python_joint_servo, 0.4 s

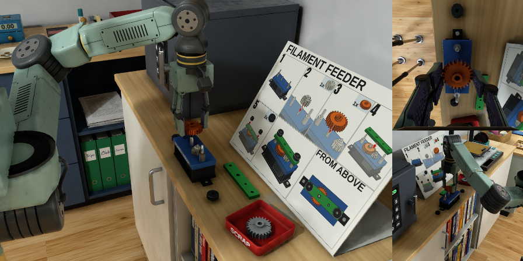R joints -88 109 65 111 62 105 56, 580 185 973, 0 0 -100, 100 6 0, 49. Torso joints 557. Base. Camera 340 -564 1405, 27 82 -50, 95 -32 0
arm.servo_j([-1.533, 1.906, 1.128, 1.930, 1.088, 1.841, 0.972])
arm.gripper.move(0.049)
torso.move(0.557)
base.move(0.000, 0.000, 0.000)

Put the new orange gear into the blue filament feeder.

arm.servo_j([-1.540, 1.889, 1.140, 1.951, 1.100, 1.828, 0.967])
arm.gripper.move(0.042)
